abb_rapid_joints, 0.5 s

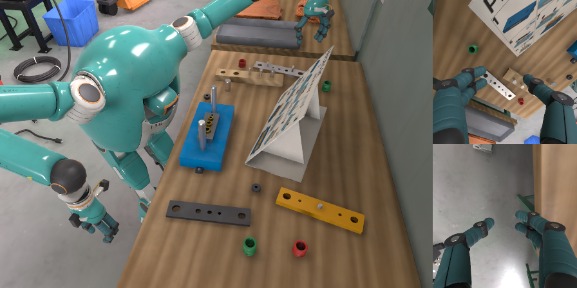R joints 73 129 -64 130 109 -66 7, 313 -444 53, 0 0 -100, 96 27 0, 35, tips 0 -27 146, 12 25 147, -12 25 146. L joints 124 96 -75 80 -75 114 -110, 468 469 258, -2 -1 -100, -57 -82 2, 61, tips 0 40 146, 12 -39 147, -12 -38 146. Torso joints 405. Base. Camera 801 -593 784, -41 57 -71, 82 57 -1
T_ROB_R: MoveAbsJ [72.9,128.9,-63.7,129.7,108.9,-65.7,6.5], vmax, fine, tool0;
T_ROB_R: g_MoveTo 35.1;
T_ROB_R: Set_thumb [0.0,-26.9,145.9];
T_ROB_R: Set_index [11.5,25.5,146.7];
T_ROB_R: Set_middle [-11.5,25.1,146.4];
T_ROB_L: MoveAbsJ [124.4,96.2,-75.3,80.3,-74.5,113.5,-109.7], vmax, fine, tool0;
T_ROB_L: g_MoveTo 61.0;
T_ROB_L: Set_thumb [0.0,39.7,145.6];
T_ROB_L: Set_index [11.5,-38.6,146.6];
T_ROB_L: Set_middle [-11.5,-38.4,146.3];
Set_torso [404.9];
Set_base [0.0,0.0,0.0];

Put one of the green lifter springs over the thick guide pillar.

T_ROB_R: MoveAbsJ [72.8,128.9,-63.8,129.8,108.9,-65.6,6.5], vmax, fine, tool0;
T_ROB_R: g_MoveTo 35.3;
T_ROB_R: Set_index [11.5,25.6,146.6];
T_ROB_R: Set_middle [-11.5,25.3,146.4];
T_ROB_L: MoveAbsJ [111.0,85.9,-80.1,52.6,-79.9,98.8,-132.6], vmax, fine, tool0;
T_ROB_L: g_MoveTo 61.3;
T_ROB_L: Set_thumb [0.0,39.9,145.6];
T_ROB_L: Set_index [11.5,-38.6,146.0];
T_ROB_L: Set_middle [-11.5,-38.7,146.3];
